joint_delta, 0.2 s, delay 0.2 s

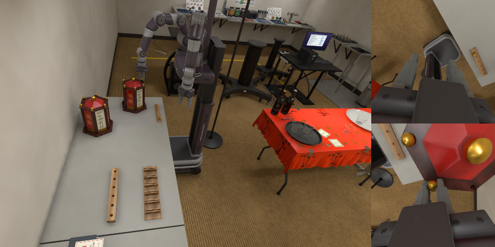R joints -17 26 49 83 0 21 -67, 408 -80 244, 0 0 -100, 100 -9 0, 16. L joints 70 11 26 129 1 13 -26, 146 425 340, 0 0 -100, 70 -71 0, 56. Torso joints 914. Base. Camera 435 1521 1105, -22 -74 -63, -98 18 13

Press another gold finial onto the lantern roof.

R500475493515500517500484 B500500500
